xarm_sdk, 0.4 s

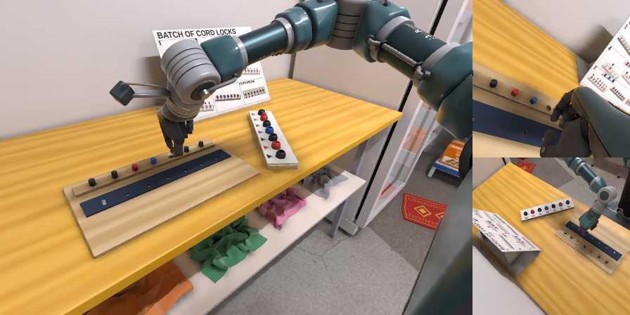R 566 -8 70, 0 0 -100, 95 -31 0, 6, tips 17 32 106, 18 62 108, 7 43 74, -10 41 66, -21 39 59. Base. Camera 138 249 367, 57 -62 -53, -71 -70 4
arm.set_servo_cartesian([566.4, -8.5, 70.0, -179.9, 0.1, 72.0])
arm.set_gripper_position(50)
arm.move_thumb(17.3, 31.9, 106.0)
arm.move_index(18.1, 61.8, 107.9)
arm.move_middle(6.5, 43.4, 73.6)
arm.move_ring(-9.9, 40.6, 65.7)
arm.move_little(-21.1, 39.1, 59.3)
base.move(0.0, 0.0, 0.0)

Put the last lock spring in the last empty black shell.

arm.set_servo_cartesian([574.1, 78.3, 70.3, -179.8, -0.2, 89.8])
arm.set_gripper_position(51)
arm.move_thumb(17.3, 31.8, 106.0)
arm.move_index(18.1, 61.7, 107.8)
arm.move_middle(6.5, 43.5, 73.4)
arm.move_ring(-10.0, 41.0, 65.2)
arm.move_little(-21.6, 39.2, 58.5)
base.move(0.1, 0.0, 0.0)
